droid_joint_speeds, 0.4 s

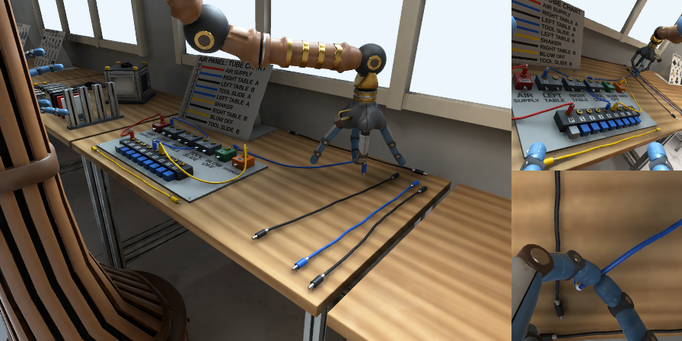R joints -1 31 51 63 -24 -84 -84, 648 -530 70, 0 0 -100, 74 67 0, 0, tips 0 -8 166, 121 0 175, 0 10 165, -127 0 172. L joints 13 -56 33 98 126 -90 33, 123 296 244, 84 -55 1, -19 -26 95, 195, tips 0 110 179, 110 0 179, 0 -109 179, -109 0 179. Torso joints 623. Camera -220 -1006 505, 63 64 -44, 72 -70 0

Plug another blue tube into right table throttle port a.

[0.00, 0.00, 0.00, 0.00, 0.00, 0.00, 0.00, 1.00, 0.000, 0.000, 0.000, 0.000, 0.000, 0.000, 0.000, 0.000, 0.000, 0.000, 0.000, 0.000, 0.00, 0.00, 0.00, 0.00, 0.00, 0.00, 0.00, 0.00, 0.000, 0.000, 0.000, 0.000, 0.000, 0.000, 0.000, 0.000, 0.000, 0.000, 0.000, 0.000, 0.000]
